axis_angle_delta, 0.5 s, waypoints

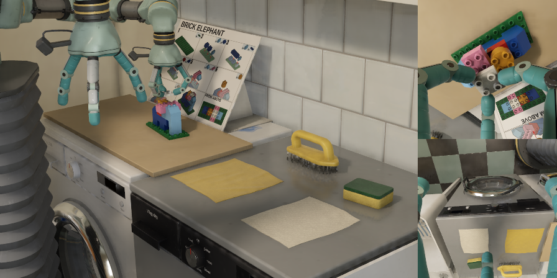R 401 -377 318, 0 0 -100, 0 100 0, 142, tips 0 -82 147, 71 41 147, -71 41 147. L 498 339 125, -1 1 -100, -43 90 1, 32, tips 0 22 131, 22 -11 132, -22 -12 132. Base. Camera 554 -1562 664, 3 94 -34, 100 -4 -3

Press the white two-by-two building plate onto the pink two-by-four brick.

right position: -0.1 0.0 0.0
left position: 0.5 -1.2 -0.5; rotation: -0.90 -0.18 0.39 0.5; gripper: 1.7; thumb: 0.0 -0.1 -0.1; index: -0.9 0.2 -0.5; middle: 1.0 0.1 -0.4
base: 0.0 0.0 0.0
